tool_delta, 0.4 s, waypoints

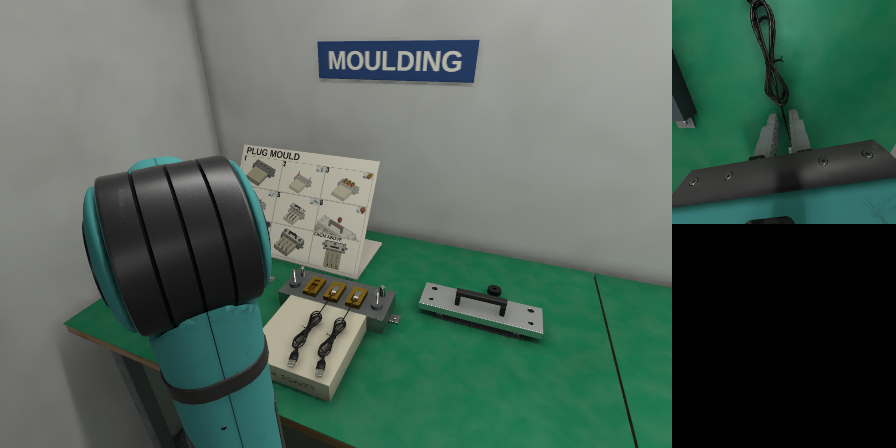R -371 569 701, 0 100 0, -20 0 -98, 16. Base. Camera 1382, -2 48 88, 100 3 0

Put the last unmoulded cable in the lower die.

R500500500500500501485
